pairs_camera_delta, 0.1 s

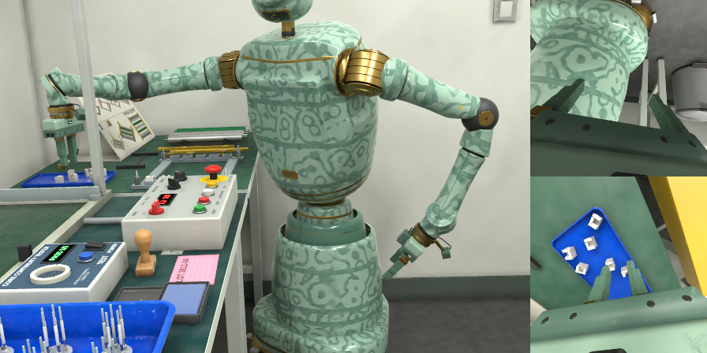R -547 -46 1582, 6 96 26, -37 26 -89, 28. L 363 260 1632, -55 71 43, -36 26 -89, 110. Base. Camera 1165, -4 -97 -25

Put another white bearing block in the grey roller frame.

R: position x=-28 y=+3 z=+8 rotation rx=-0.5 ry=-6.4 rz=-1.3 | L: position x=+0 y=+0 z=+0 | base forward=+0 left=+0 turn_left=+0.0
